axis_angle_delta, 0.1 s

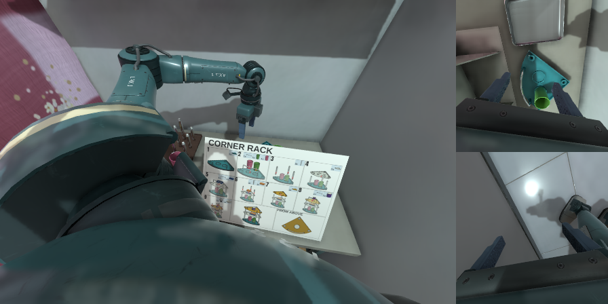R 32 -377 443, 1 -3 -100, -53 85 -3, 110. L 445 404 1003, 0 0 -100, 93 37 0, 80. Base. Head 52 46. Camera 79 63 1383, 43 55 -72, 78 -62 0

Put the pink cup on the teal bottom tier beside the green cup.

left position: -3.6 2.9 0.4; rotation: 0.01 -0.03 -1.00 3.5
base: 0.0 0.0 0.0
